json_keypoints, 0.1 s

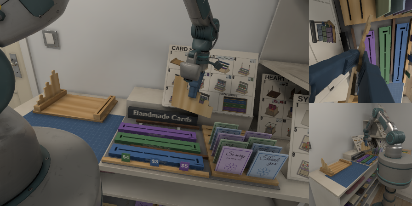R 384 -530 198, 0 -1 -100, -70 71 0, 5. Base. Camera -216 -193 478, 86 -25 -45, -24 -97 8
{"arm": {"points": [384.1, -529.1, 318.2, 392.5, -538.6, 198.3, 375.2, -520.8, 198.2]}, "base": [0.0, 0.0, 0.000]}

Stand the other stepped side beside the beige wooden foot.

{"arm": {"points": [409.6, -481.1, 323.6, 415.4, -489.4, 203.6, 403.6, -473.2, 203.6]}, "base": [0.0, -0.1, 0.000]}
